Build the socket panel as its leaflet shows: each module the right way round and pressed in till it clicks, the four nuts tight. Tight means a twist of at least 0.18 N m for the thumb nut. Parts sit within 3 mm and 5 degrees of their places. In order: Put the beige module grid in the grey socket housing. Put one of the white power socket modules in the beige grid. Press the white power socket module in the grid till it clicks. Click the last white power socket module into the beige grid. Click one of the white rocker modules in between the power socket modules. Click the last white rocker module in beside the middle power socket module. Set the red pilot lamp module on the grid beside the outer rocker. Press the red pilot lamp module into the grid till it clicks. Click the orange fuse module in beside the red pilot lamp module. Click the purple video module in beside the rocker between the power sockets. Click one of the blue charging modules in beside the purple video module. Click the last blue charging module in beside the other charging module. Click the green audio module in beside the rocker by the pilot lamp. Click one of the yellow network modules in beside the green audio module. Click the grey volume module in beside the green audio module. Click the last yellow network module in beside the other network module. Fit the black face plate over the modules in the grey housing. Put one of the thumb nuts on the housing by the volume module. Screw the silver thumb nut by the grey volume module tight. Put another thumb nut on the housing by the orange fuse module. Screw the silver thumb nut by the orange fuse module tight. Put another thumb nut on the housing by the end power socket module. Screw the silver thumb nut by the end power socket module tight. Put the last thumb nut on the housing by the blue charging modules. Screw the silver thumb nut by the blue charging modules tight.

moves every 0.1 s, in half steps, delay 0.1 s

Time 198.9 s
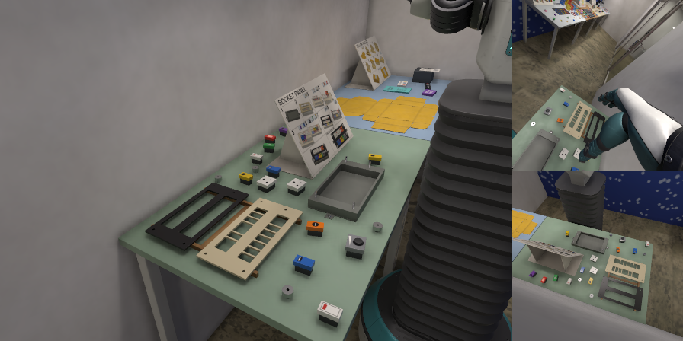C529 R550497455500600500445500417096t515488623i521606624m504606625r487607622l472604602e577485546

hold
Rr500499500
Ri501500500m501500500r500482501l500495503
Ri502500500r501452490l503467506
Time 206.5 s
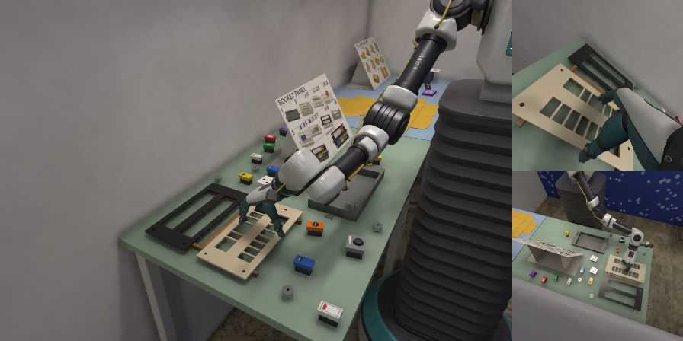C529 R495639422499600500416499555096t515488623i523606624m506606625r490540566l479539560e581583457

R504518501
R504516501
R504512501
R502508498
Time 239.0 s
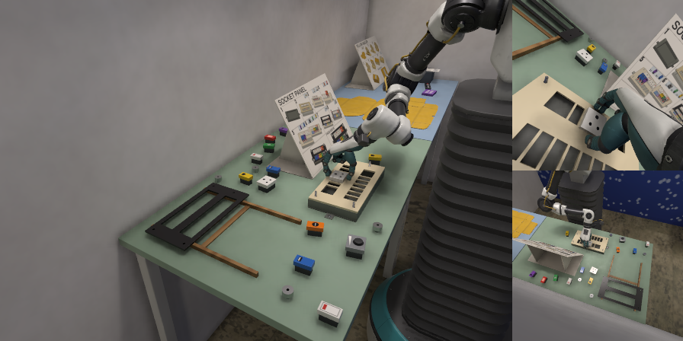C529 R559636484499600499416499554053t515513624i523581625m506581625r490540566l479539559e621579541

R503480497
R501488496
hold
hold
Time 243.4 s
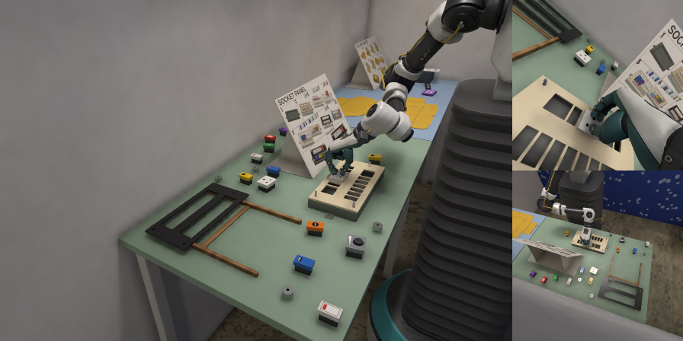C529 R559634484500600500416500554010t515535624i524559625m506560625r490540566l479539560e619578541

hold
R500506498
R502506498
R502508498
Rt500499501
hold
R502510498i501501500
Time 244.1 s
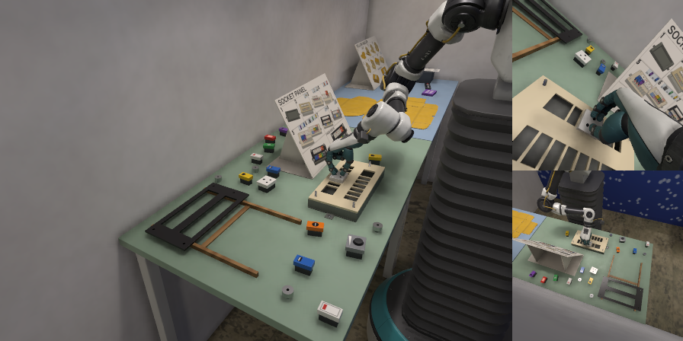C529 R559634484499600500416500554010t515535624i523559625m506560625r490540566l479539560e619578541

hold
R502512498
R500514500
Rt500497501
Rt501496501
hold
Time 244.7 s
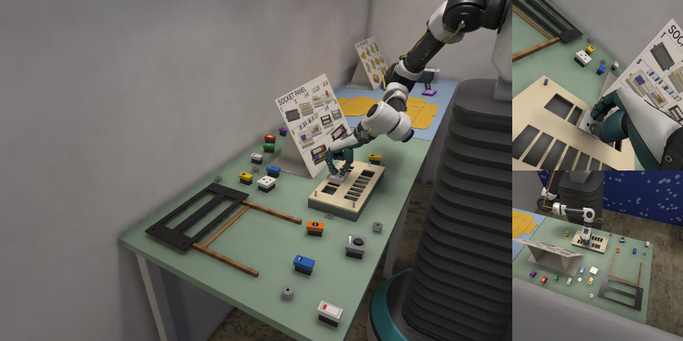C529 R559634484500600499416500554009t514536624i524560625m506560625r490540566l479539560e618578541

hold
R502504500t501496501i499500500
R502494500
R500482500t501495501
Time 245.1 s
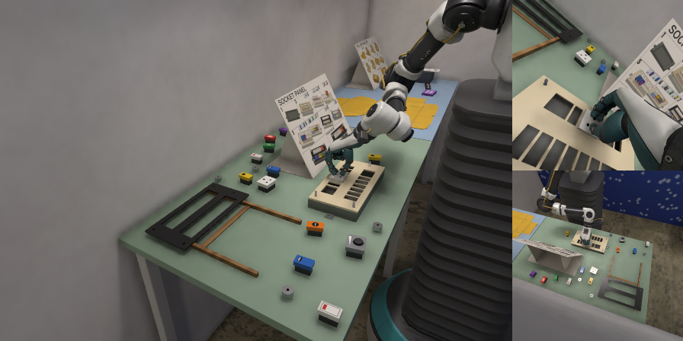C529 R559634484500600499416500554009t515535624i524560625m506560625r490540566l479539560e618578541

R500474498t501496501
R503478497t500501500
hold
Rt499503499
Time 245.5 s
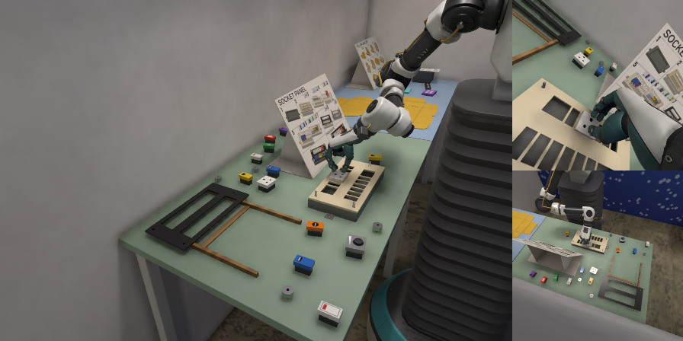C529 R559631484500600500416500554013t516532625i523560625m506560625r490540566l479539560e615576543

hold
hold
R485496493t500488500i501512500m500512500
R470492487502502500500t500476500i500521500m500524500
R453490481t500476500i500519501
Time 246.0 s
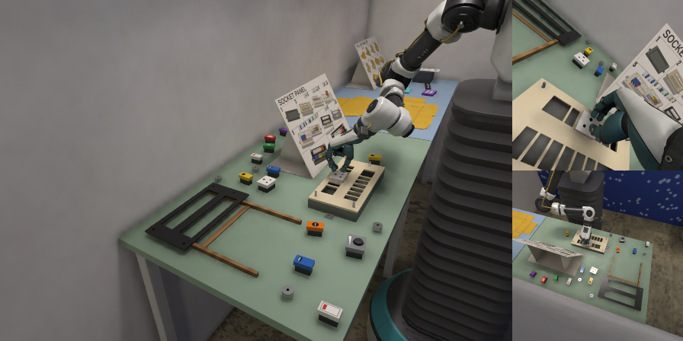C529 R558631484500600500416500555015t515532624i523562625m506562625r490540566l479539560e615575542

R441488479500504500500i500515500m500515500
R428488476500504500500i500508500
R418486474500506500500
R410484474502506500500
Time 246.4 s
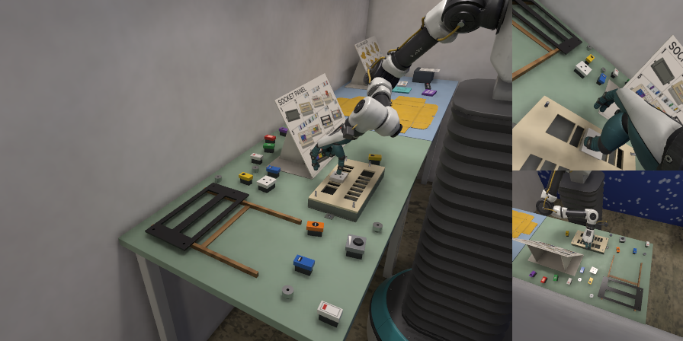C529 R547629481500600500417500556061t515509624i524584626m506585625r490540566l479539560e602573539

R406482479502506500500
R407490494500506500500
R405500512500506502500
R410508525500506502500
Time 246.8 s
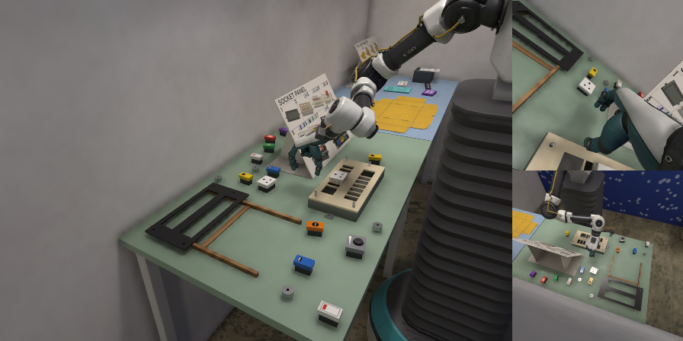C529 R529627478501600501420500560063t515508624i524585626m506586625r490540566l479539560e589571532

R413508530
R424504528500504500500
R431502526
R442504522500504502500
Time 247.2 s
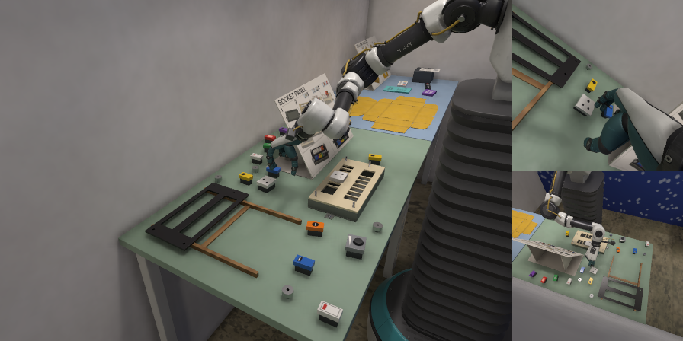C529 R512629483501600501422500562063t515508624i524585626m506586625r490540566l479539560e581566530

R451508520502504502500
R466516513
R478522505
R491524502
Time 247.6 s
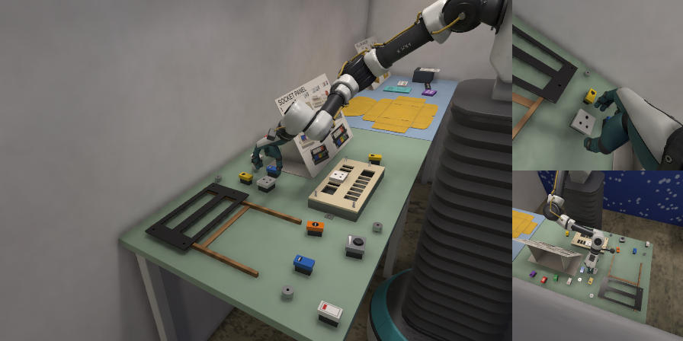C529 R501631487501600501423500564063t515508624i524585626m506586625r490540566l479539560e580568526

R498520500
hold
R502502498
hold
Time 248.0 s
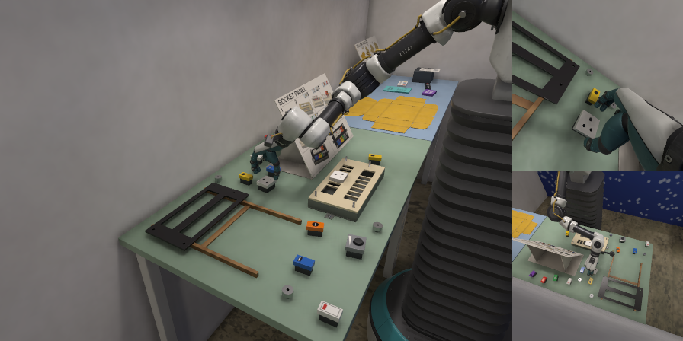C529 R500635488500600501423500564063t515508624i524585626m506586625r490540566l479539560e581572523

R502498498
hold
R502502498
R502512498498500502500
R503520497
R503522497
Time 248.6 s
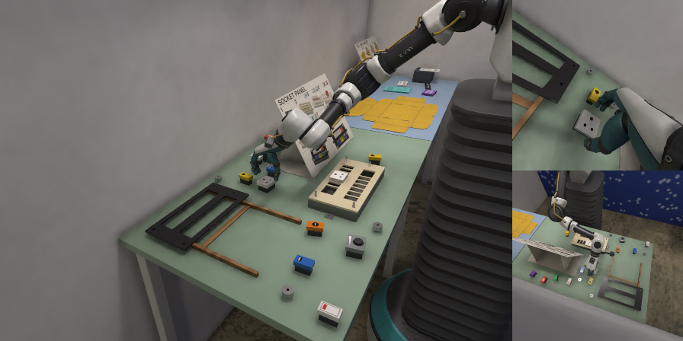C529 R500637488500600501423500564063t515508624i524585626m506586625r490540566l479539560e582573522

R501518496
R500512500
R500506500
hold
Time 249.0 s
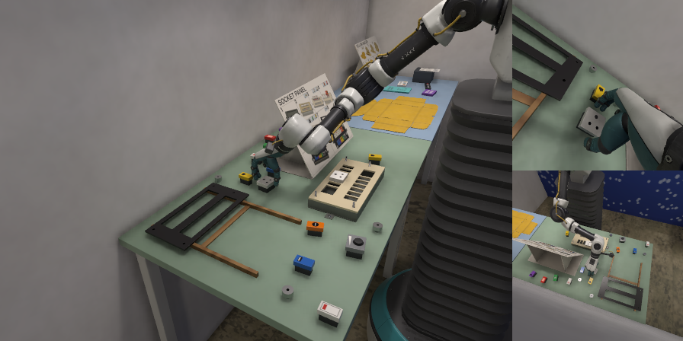C529 R500641487500600500423500564063t515508624i524585626m506586625r490540566l479539560e584576520

R502498498
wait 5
R502496500
hold
hold
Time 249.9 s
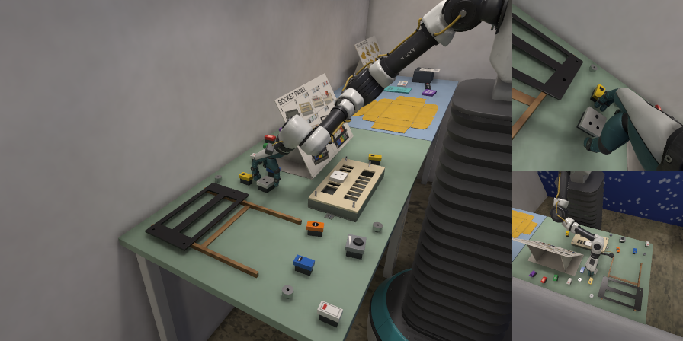C529 R500641487500600500423500564063t515508624i524585626m506586625r490540566l479539560e584576520

hold
Rt500507500i500495500m500495500
hold
Rm500495500
Rt500504500i500495500m500495500
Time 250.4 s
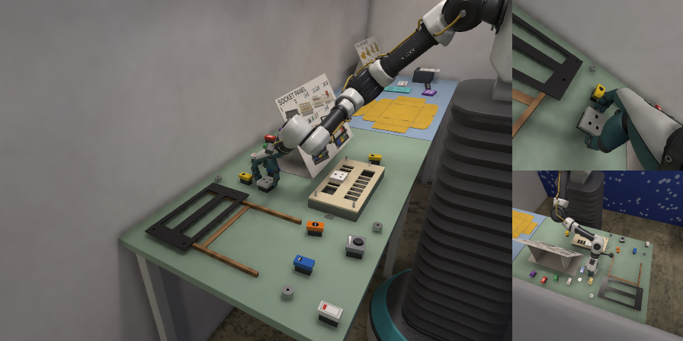C529 R500641488500600500423500564053t515513624i523581626m506582625r490540566l479539560e584576520

Rt500504500i500495500m500495500
Ri500495500m500495500
Rt500504500i500495500m500495500
Rt500504500i500494500m500495500
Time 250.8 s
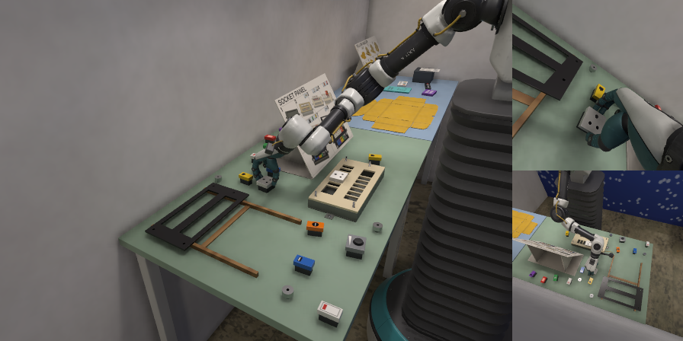C529 R500641488500600500423500564044t515517624i523576626m506576625r490540566l479539560e584576520

Rt500499500i500499500m501500500
Rt501511498i500495499m500496499r500500499l500500499
Rt502523495i499490498m500491497r500500497l501500497
Rt503531491i499486496m499486495
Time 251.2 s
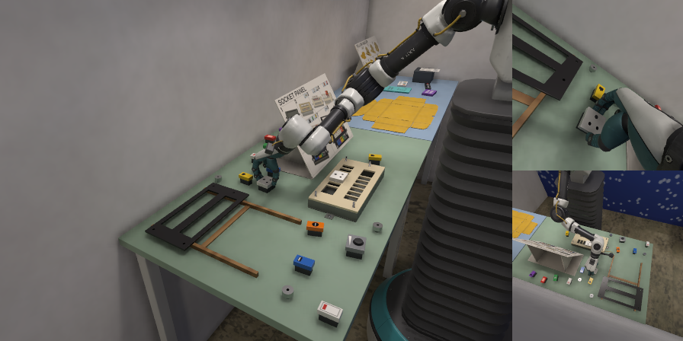C529 R500641488500600500423500564041t515518624i524574626m506574625r490540565l478539559e584576520

Rt503529492r500500497
Rt503530491i498484496m499485495r500500497l500500498
Rl500500498
Rr500500497l500500498
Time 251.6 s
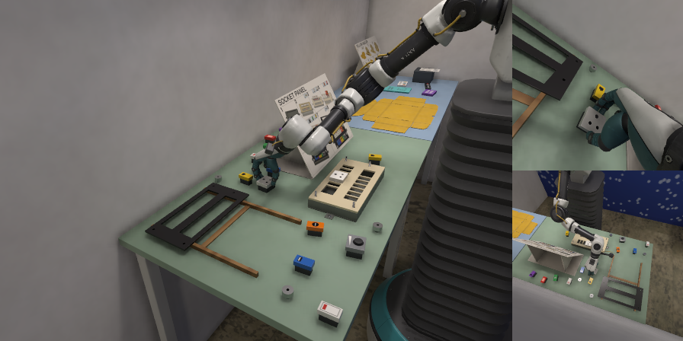C529 R500641488500600500423500564039t515520624i524574625m506574625r490540561l479539556e584576520

Rr500500497l501501498
R502494498
R502482498t502530492r500501498l500501498
R500468500
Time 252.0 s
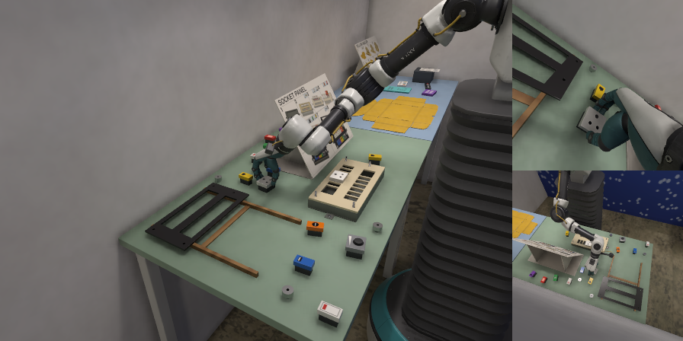C529 R500641488500600500423500564039t515520624i523574625m506574625r491540559l479540553e584576520

R500454500
R502446500m500485496r499501498l500501499
R513442495
R529448490500498500500
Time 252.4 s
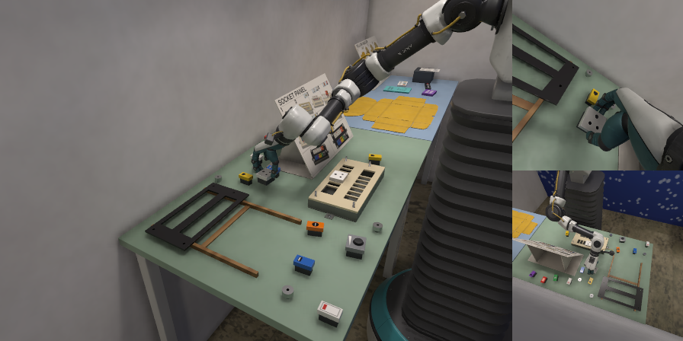C529 R500633488499600500423499564039t515519624i523574625m506574625r490541557l479541552e581570524

R552466479500496500500t502530491r500502499l500500499
R572482471500494500500
R583496467498494498500
R583498467500494498500
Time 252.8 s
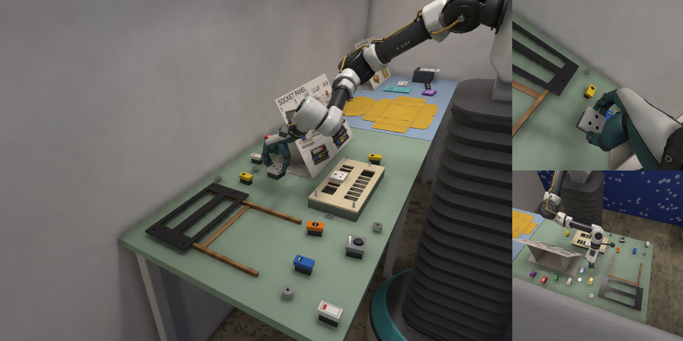C529 R511627484499600500422499562039t515519624i523573625m506574625r490543556l478542551e580563531

R582498465500492500500
R580498462500492500500
R575498465500494500500
R575498467500494500500
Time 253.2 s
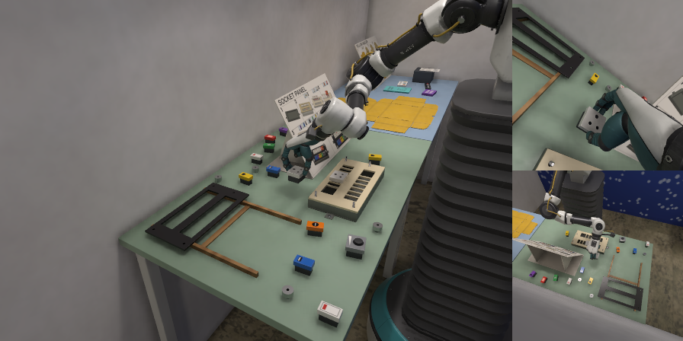C529 R526627477499600499419499558039t515519624i523573625m506574625r490543556l478541551e587569533

R570498470500494500500
R565496473500494500500
R559496474
R552498477500496500500
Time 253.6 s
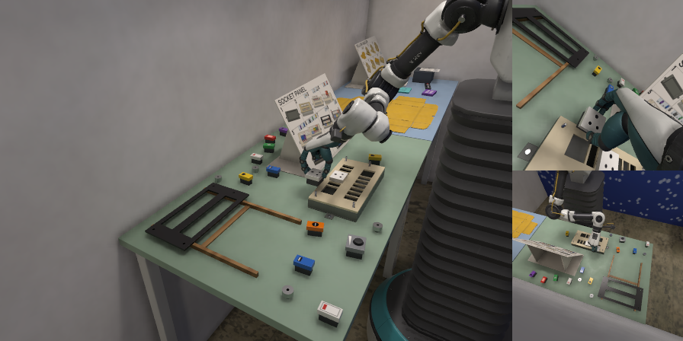C529 R540627472499600499416499555039t515519624i523573625m506574625r490543556l478541551e600581529

R544502479
R536506483500496500500
R525512489
R514518493
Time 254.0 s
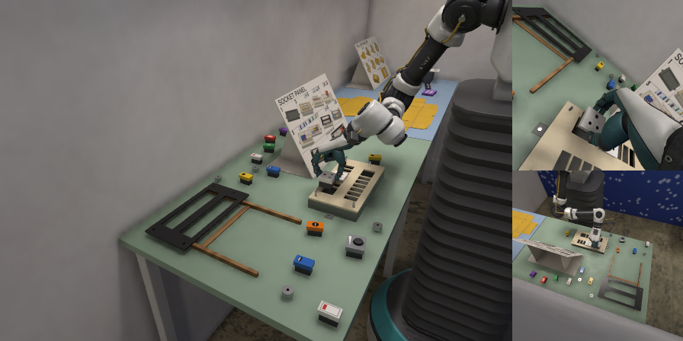C529 R548628468498600499415499553039t515519624i523573625m506574625r490543556l478541551e612589523

R505520497
R503516497
R502508498
hold
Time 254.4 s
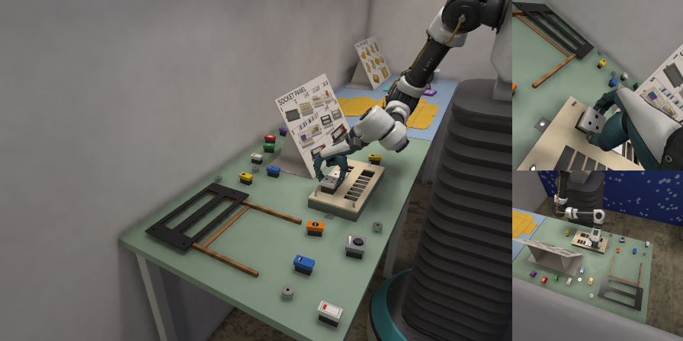C529 R549632468499600499415499553039t515519624i523573625m506574625r490543556l478541551e616591522

hold
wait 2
R499498496503500497500
R499500496505500495500
R499502496
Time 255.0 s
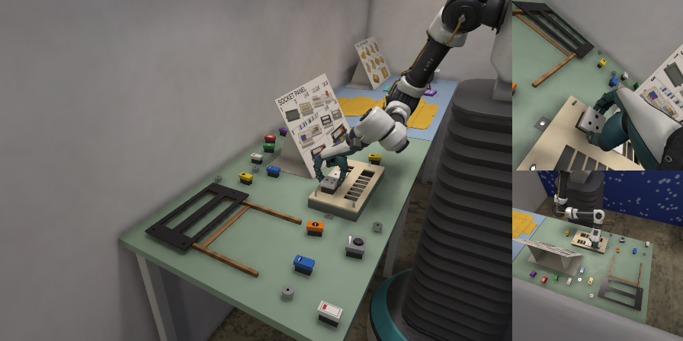C529 R549632468499600499415500553039t515519624i523573625m506574625r490543556l478541551e616591521

R501504496502502498500
R501506496
R500508498
R500508498
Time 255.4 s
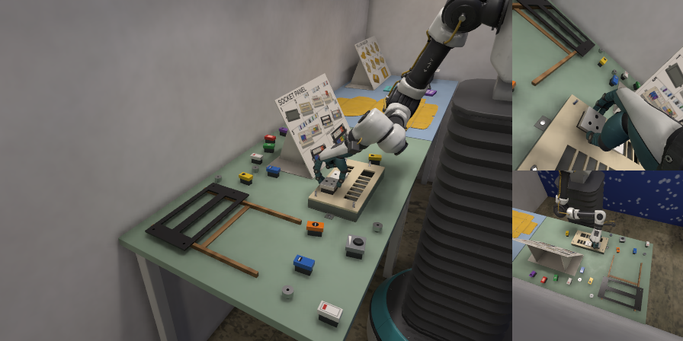C529 R549633468501600501416500554039t515519624i523573625m506574625r490543556l478541551e616592519

R500506498t501530491m500485495
R500504498
R500504498
hold
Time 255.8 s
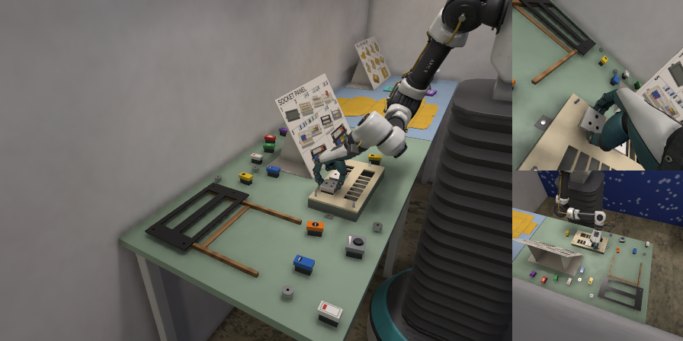C529 R548635468501600501416500554039t514519624i523573625m506574625r490543556l478541551e617592519

hold
hold
R502498498
R502500498
hold
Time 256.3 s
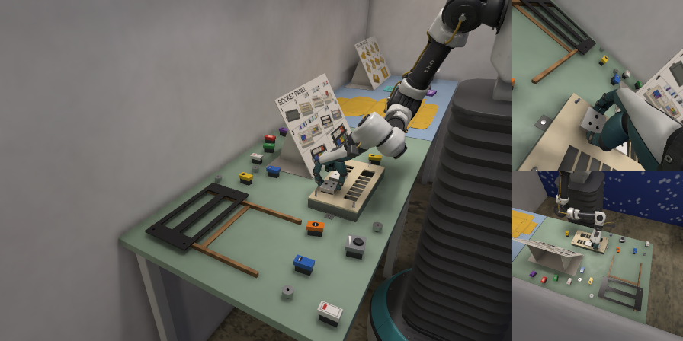C529 R548636468501600501416500554039t514520624i523573625m506574625r490543556l478541551e617592519

R500502498
hold
R500502498
R500502498
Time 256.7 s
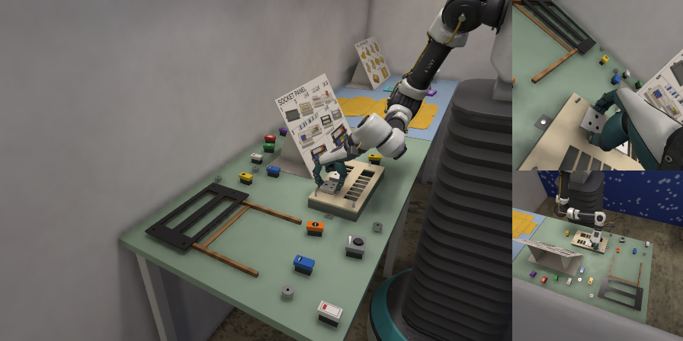C529 R548636468501600502416500554039t514519624i523573625m506574625r490543556l478541551e617592518

R500502498
R500502498
R500504498
hold
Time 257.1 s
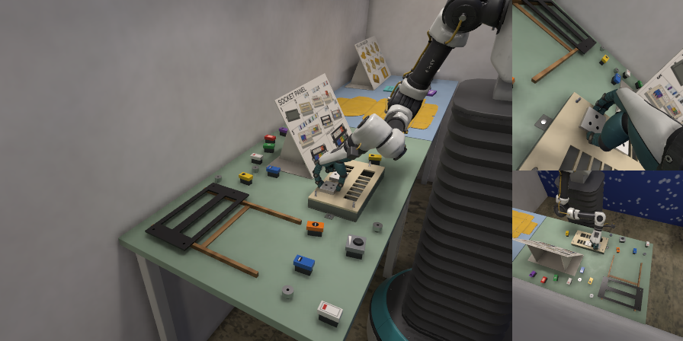C529 R548637468501600501416500554039t514519624i523573625m506573625r490543556l478541551e617592518

R500504498
R502506498
Rt503531491i499485497
R500508498
R500510498
hold
R500510498
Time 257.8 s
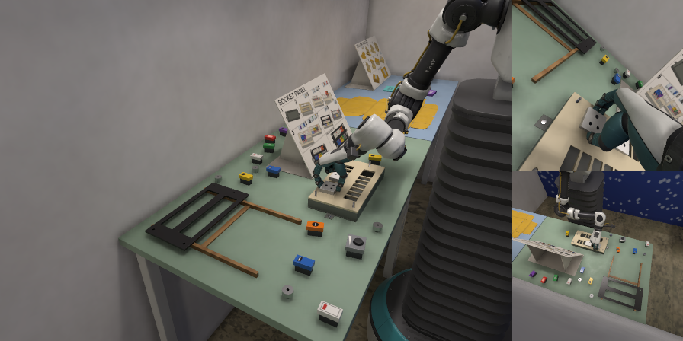C529 R548637468500600501416500554039t514519624i524573625m506573625r490543556l478541551e617593518

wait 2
R500506498
R500504498
R501500496
R503498497t504531491
hold
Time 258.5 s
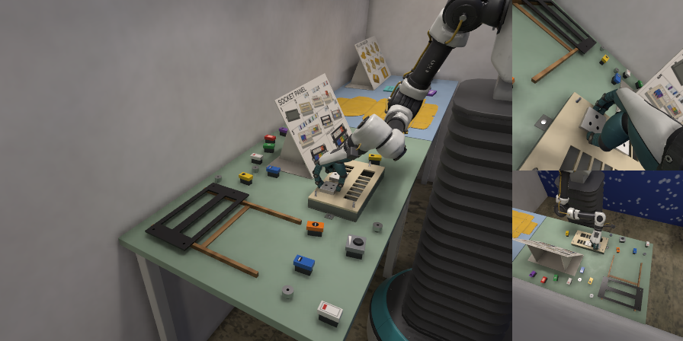C529 R548637468501600501416500554039t514519624i524573625m506573625r490543556l478541551e617593518

R502498498
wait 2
Rt502516497i499492499m499492498
Rt499500500i500499500m500499500
Rt500498500i500502500m500502500
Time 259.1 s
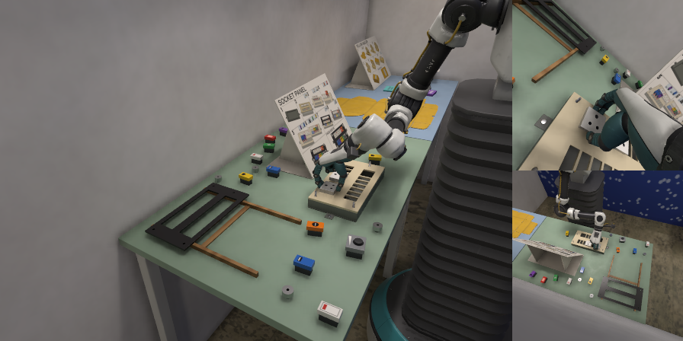C529 R548637468501600501416500554040t515519624i524574626m506574625r490543556l478541551e617592518

Rt500496500i500504500m500504500
Rt500492500i500508500m500508500r500499502l500499501
Rt500493500i500507500m500508500r500496503l501497503
Rt500497500i500504500m500503500r500499505l501498505
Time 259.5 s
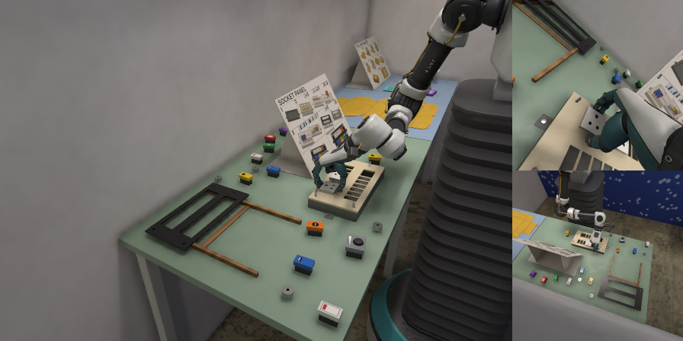C529 R549637468501600501416500554052t514513625i524580626m506580625r490542557l478541551e617593518

Rr500499504
Rt501502500i500499500r500501505
Rr500499505l500501503
Rl500500504
